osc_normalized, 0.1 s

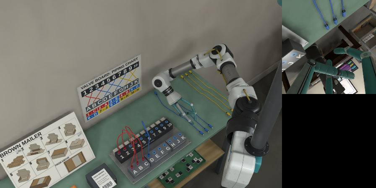R 264 -377 112, -75 31 -59, -63 -6 77, 50, tips 0 54 154, 18 10 200, -17 10 200. Base. Camera 153 752 1565, 23 -63 -74, -95 -32 -2

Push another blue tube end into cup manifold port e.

[-0.068, -0.026, -0.078, -0.063, 0.082, -0.107, 0.43, 0.000, 0.000, 0.000, 0.000, 0.000, 0.000, 0.000, 0.000, 0.000, 0.000, 0.000, 0.000]
